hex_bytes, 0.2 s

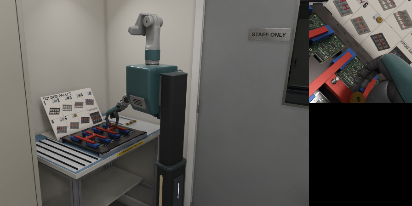R -274 588 1654, -7 100 2, -94 -7 34, 35, tips 13 16 125, 24 66 125, 6 65 125, -10 43 56, -22 42 51. Base. Camera 669, 1 26 97, 100 -2 0

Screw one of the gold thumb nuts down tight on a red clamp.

8438BA80C8008008009E98037E88018008267FF8008267FF8037E78377FA7F982F800800800
